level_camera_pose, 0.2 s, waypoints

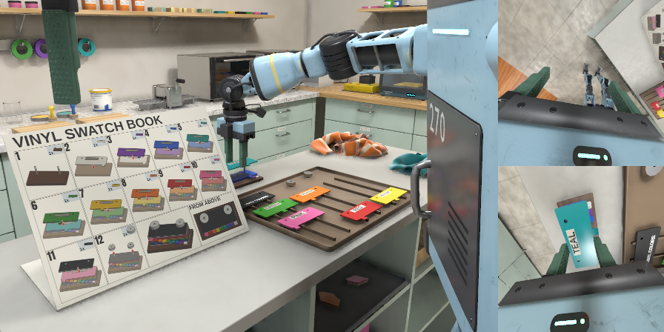R -38 365 1190, 0 100 0, 70 0 -72, 47. L -166 49 307, 0 100 0, 19 0 98, 110. Base. Camera 434, 0 30 95, 100 0 0
R491591548500600500570500428047 L459512327500600500519500598110 B500500500

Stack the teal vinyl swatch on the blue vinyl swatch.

R490593548500600500571500429037
